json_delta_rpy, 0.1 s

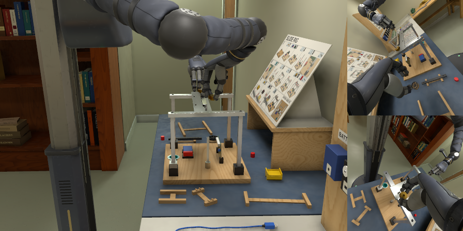R 379 -131 1112, -12 -2 -99, -55 83 5, 17, tips 16 30 124, 25 61 125, 7 63 125, -10 43 56, -22 42 51. L 358 261 1042, 2 -14 -99, -14 98 -14, 33, tips 15 -23 124, 23 -70 125, 6 -71 125, -10 -40 66, -22 -39 59. Base. Camera 251 -1112 1362, 1 95 -30, 100 -2 -2

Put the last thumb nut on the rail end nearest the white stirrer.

{"right": {"position": {"x": -5.4, "y": 3.3, "z": -4.2}, "rotation": {"roll": 0.0, "pitch": -0.1, "yaw": 2.7}, "grip": 0.02}}
